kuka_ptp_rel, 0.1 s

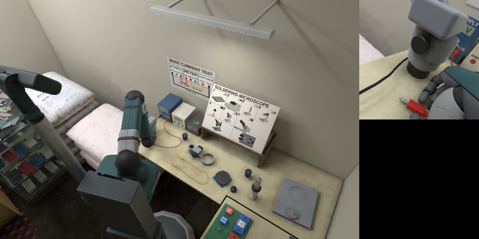R joints -16 70 116 -46 27, 497 155 820, 2 29 -96, 100 -9 -1, 12, tips 17 28 106, 17 66 108, 6 43 75. Torso joints 809. Base. Camera -416 -466 2156, 64 26 -72, 28 -95 -9

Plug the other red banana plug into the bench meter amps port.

PTP_REL {A1 -0.09, A2 0.12, A3 -0.17, A4 0.05, A5 0.06}
GRIP(12.0)
